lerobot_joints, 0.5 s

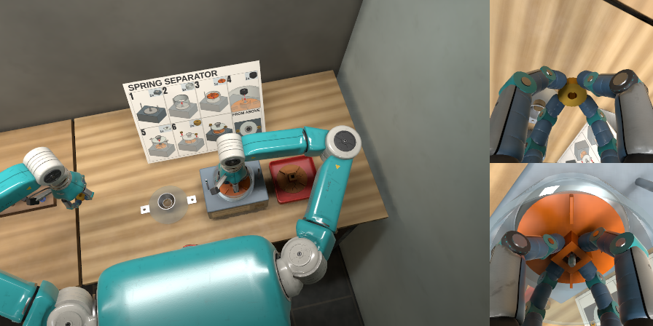R joints 84 55 -63 125 -84 94 -93, 360 -160 117, 0 0 -100, 100 0 0, 20, tips 0 -17 121, 17 0 121, 0 17 121, -16 0 121. L joints 124 81 -104 122 -63 80 126, 374 274 200, 0 0 -100, 37 93 0, 20, tips 0 16 122, 15 0 122, 0 -17 122, -18 0 122. Torso joints 355. Base. Camera -77 -110 1246, 39 -8 -92, -21 -98 -1
{"right_j1.pos": 83.5, "right_j2.pos": 55.2, "right_j3.pos": -63.2, "right_j4.pos": 124.8, "right_j5.pos": -83.5, "right_j6.pos": 94.1, "right_j7.pos": -92.9, "right_grip.pos": 16, "right_thumb_x.pos": 0.0, "right_thumb_y.pos": -17.3, "right_thumb_z.pos": 121.4, "right_index_x.pos": 17.3, "right_index_y.pos": 0.0, "right_index_z.pos": 121.2, "right_middle_x.pos": 0.0, "right_middle_y.pos": 16.6, "right_middle_z.pos": 121.1, "right_ring_x.pos": -16.5, "right_ring_y.pos": 0.0, "right_ring_z.pos": 121.2, "left_j1.pos": 124.1, "left_j2.pos": 80.8, "left_j3.pos": -104.2, "left_j4.pos": 122.3, "left_j5.pos": -62.6, "left_j6.pos": 79.6, "left_j7.pos": 126.4, "left_grip.pos": 16, "left_thumb_x.pos": 0.0, "left_thumb_y.pos": 16.4, "left_thumb_z.pos": 122.4, "left_index_x.pos": 15.3, "left_index_y.pos": 0.0, "left_index_z.pos": 122.3, "left_middle_x.pos": 0.0, "left_middle_y.pos": -17.1, "left_middle_z.pos": 122.1, "left_ring_x.pos": -18.5, "left_ring_y.pos": 0.0, "left_ring_z.pos": 122.4, "t1.pos": 355.3, "forward.pos": 0.0, "left.pos": 0.0, "turn_left.pos": 0.0}

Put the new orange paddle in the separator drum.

{"right_j1.pos": 82.7, "right_j2.pos": 55.1, "right_j3.pos": -63.8, "right_j4.pos": 124.7, "right_j5.pos": -84.6, "right_j6.pos": 93.7, "right_j7.pos": -93.2, "right_grip.pos": 4, "right_thumb_x.pos": 0.0, "right_thumb_y.pos": -5.2, "right_thumb_z.pos": 115.0, "right_index_x.pos": -0.8, "right_index_y.pos": -1.0, "right_index_z.pos": 112.0, "right_middle_x.pos": -1.0, "right_middle_y.pos": -1.5, "right_middle_z.pos": 111.1, "right_ring_x.pos": 3.2, "right_ring_y.pos": 0.0, "right_ring_z.pos": 109.9, "left_j1.pos": 124.1, "left_j2.pos": 80.7, "left_j3.pos": -104.2, "left_j4.pos": 122.2, "left_j5.pos": -62.6, "left_j6.pos": 79.6, "left_j7.pos": 126.4, "left_grip.pos": 4, "left_thumb_x.pos": 0.0, "left_thumb_y.pos": 0.2, "left_thumb_z.pos": 113.1, "left_index_x.pos": -4.9, "left_index_y.pos": 0.0, "left_index_z.pos": 110.2, "left_middle_x.pos": 1.0, "left_middle_y.pos": 5.9, "left_middle_z.pos": 109.1, "left_ring_x.pos": 2.5, "left_ring_y.pos": 0.0, "left_ring_z.pos": 111.3, "t1.pos": 355.3, "forward.pos": 0.1, "left.pos": 0.0, "turn_left.pos": 0.0}
